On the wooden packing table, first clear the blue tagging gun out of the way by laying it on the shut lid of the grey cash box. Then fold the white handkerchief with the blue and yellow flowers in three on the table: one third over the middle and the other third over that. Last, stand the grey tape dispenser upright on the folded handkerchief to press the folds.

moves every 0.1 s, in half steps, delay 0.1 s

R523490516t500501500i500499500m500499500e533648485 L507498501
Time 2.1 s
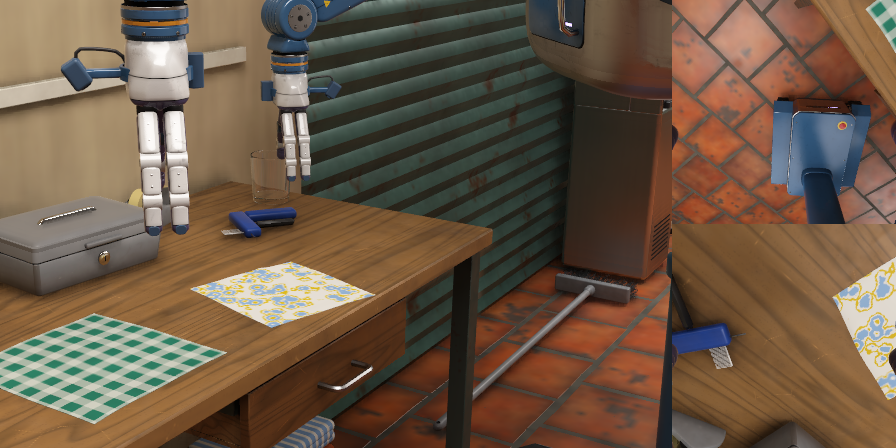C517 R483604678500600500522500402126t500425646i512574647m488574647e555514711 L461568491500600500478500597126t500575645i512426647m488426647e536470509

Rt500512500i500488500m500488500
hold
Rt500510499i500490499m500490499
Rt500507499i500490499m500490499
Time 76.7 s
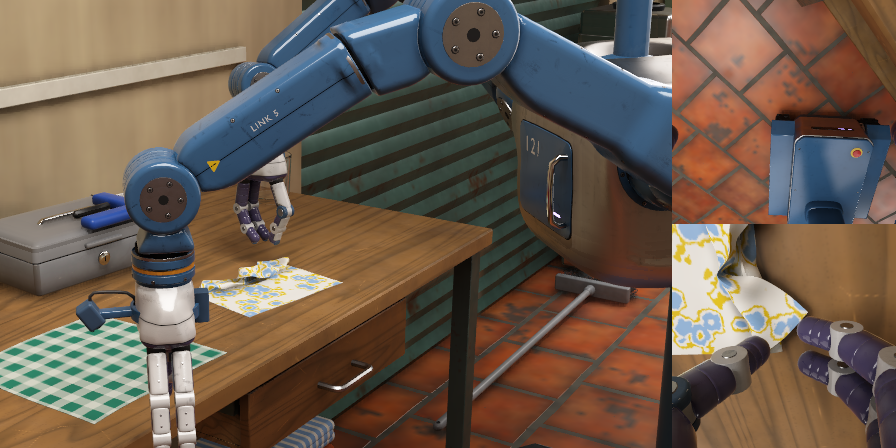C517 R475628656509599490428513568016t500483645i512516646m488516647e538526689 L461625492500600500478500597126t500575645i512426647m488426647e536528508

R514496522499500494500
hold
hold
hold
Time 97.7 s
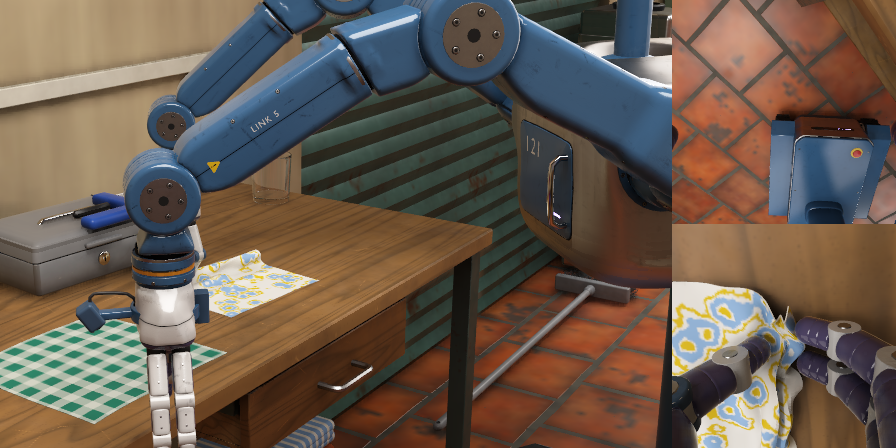C517 R441637634500600500421500561018t500482645i512517646m488517646e510528642 L461625491500600500478500597126t500575645i512426647m488426647e536528509

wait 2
R506494504
R507478506
R508462508503500503500
R514460511506502508500
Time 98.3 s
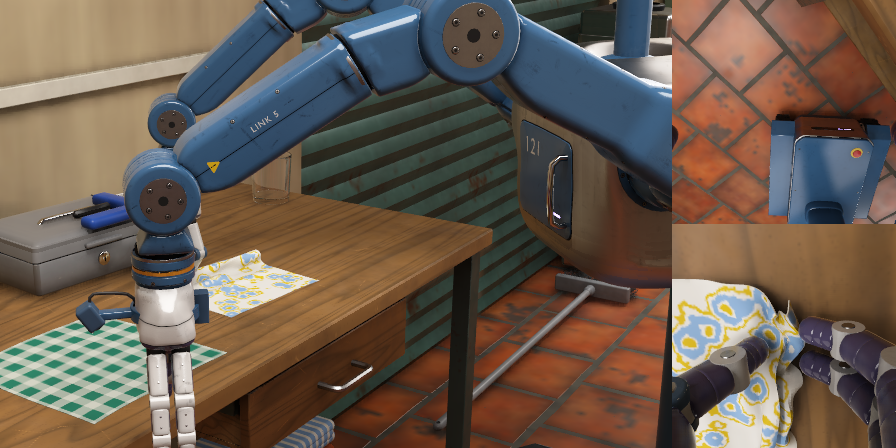C517 R441636634500600500421500561018t500482645i512517646m488517646e510527642 L461625491500600500478500597126t500575645i512426647m488426647e536528509

R518466516510502513500
R519476518512500512500
R515482515509500511500
R510490509506500508500
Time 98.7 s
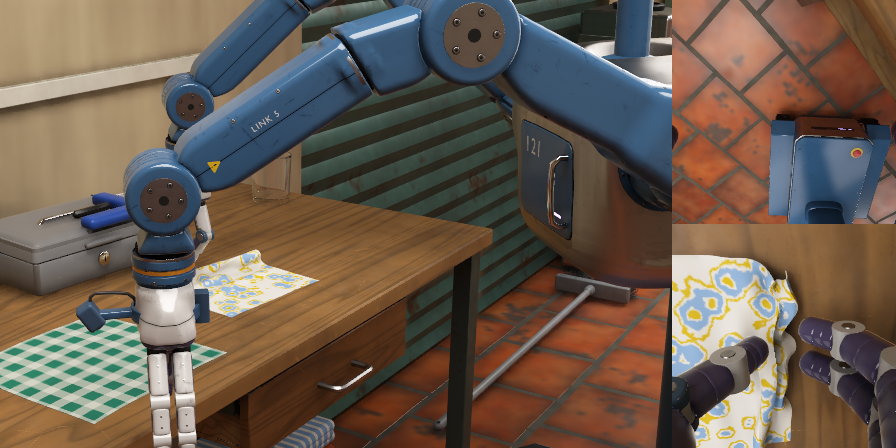C517 R444629637491599507421488560018t500482645i512517646m488517646e517518645 L461625491500600500478500597126t500575645i512426647m488426647e536528509

R507494506503500503500
hold
R503498503
hold
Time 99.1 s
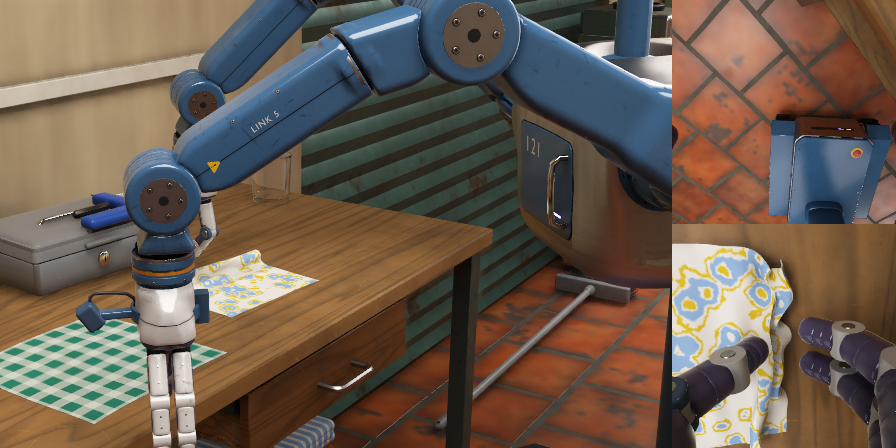C517 R444628637488599509421486560018t500482645i512517646m488517646e517517645 L461625491500600500478500597126t500575645i512426647m488426647e536528509

hold
R513510499494500492500t500496500i500504500m500504500
R521524497488500483500
R519528498489500485500
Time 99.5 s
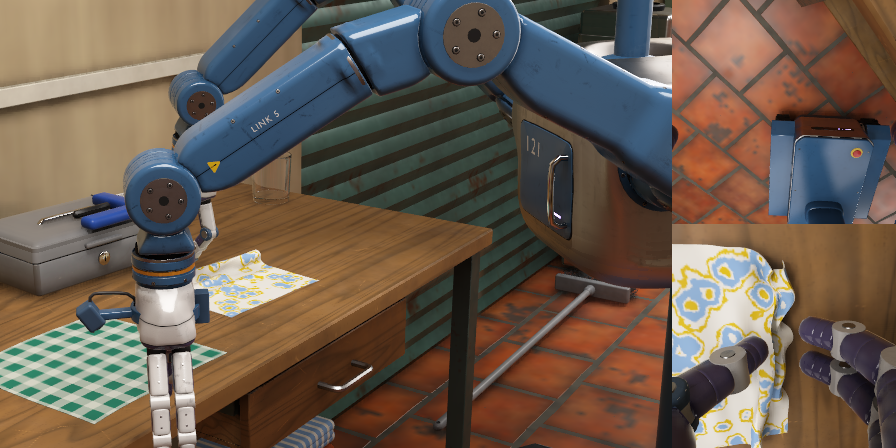C517 R445629637491599507421488560020t500481645i512518646m488518646e517518645 L461625491500600500478500597126t500575645i512426647m488426647e536528508

R513524501491502491500t500499500
R509520500495502493500
R507518501
R506518504
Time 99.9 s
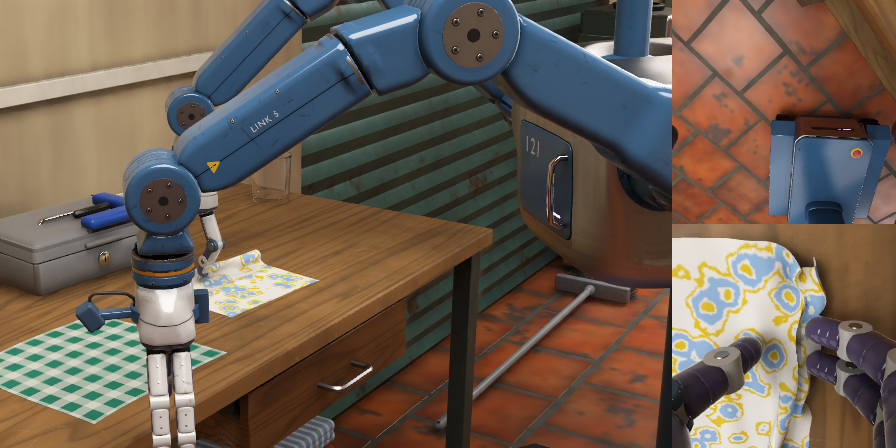C517 R448635636500600500421500561026t500478645i512521646m488521646e513523646 L461625491500600500478500597126t500575645i512426647m488426647e536528509

R504518505
R503508503
hold
hold
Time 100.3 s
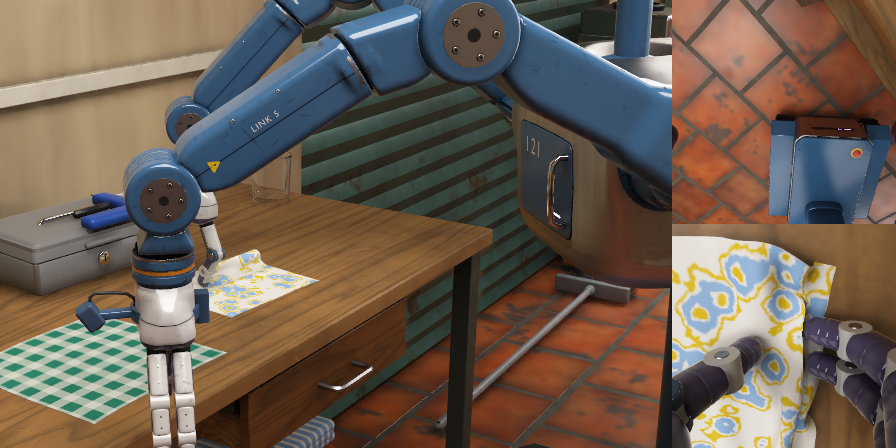C517 R448638636500600500421500561025t500478645i512520646m488521646e512525646 L461625491500600500478500597126t500575645i512426647m488426647e536528508

hold
R507500501t500486500i500514500m500512500
R513500499t500474499i500526499m500521500
R513500499t500473499i500528499m500522500
R510500498i500522499m500518500
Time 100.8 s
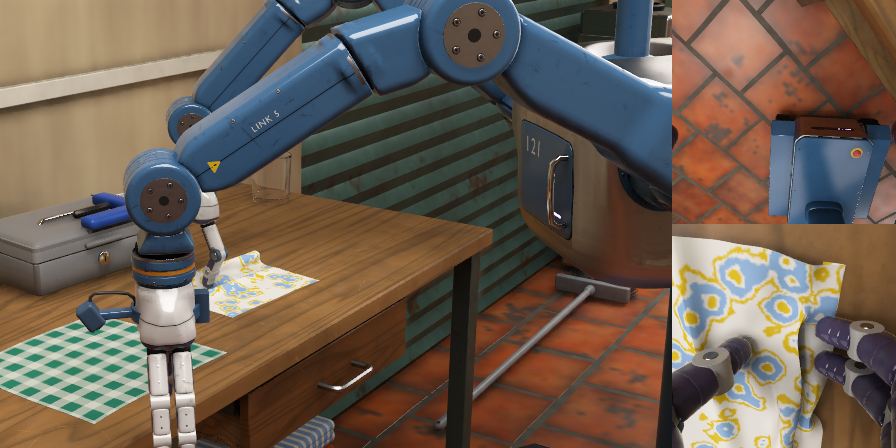C517 R448638635500600500421500561047t500466645i512531646m488530646e512524646 L461625491500600500478500597126t500575645i512426647m488426647e536528509

R508500499t500497500i500508500m500513500
R509500500i500499501m500503500
R509500500t500512501i500489501m500490500
R509500500500500500500t500520499i500482500m500480499
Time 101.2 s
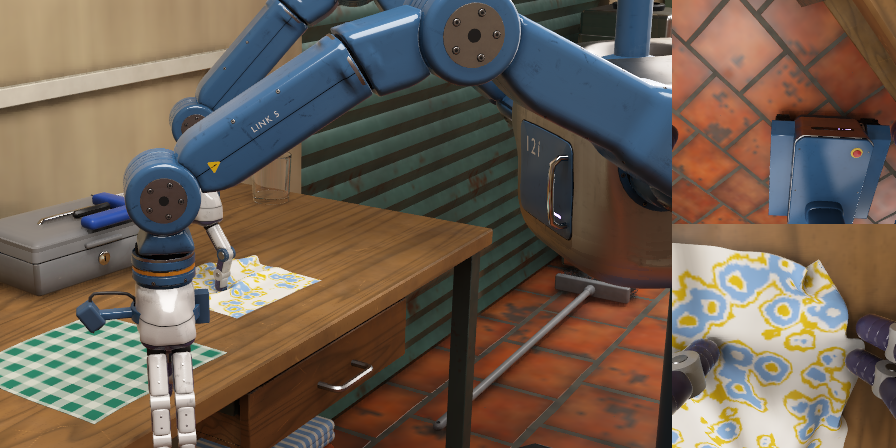C517 R450638634500600500421499561078t500452645i512550646m488546646e513524645 L461625491500600500478500597126t500575645i512426647m488426647e536528509

R511500500t500527496i500477498m500475497
R509500500i500482498m500481497
R508498499t500511498i500488498m500487498
R508498499t500479503i500514501m500519502
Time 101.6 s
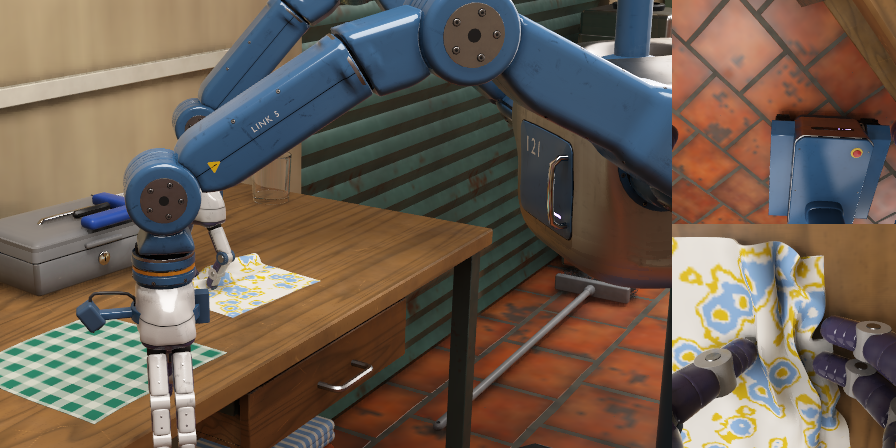C517 R451639633500600500421500561026t500480642i512525645m488521644e513523645 L461625491500600500478500597126t500575645i512426647m488426647e536528509

R511498500i500518502m500522503
R509498500t500481502m500520502
R507500501t500489501m500512501
Ri500502500m500509500
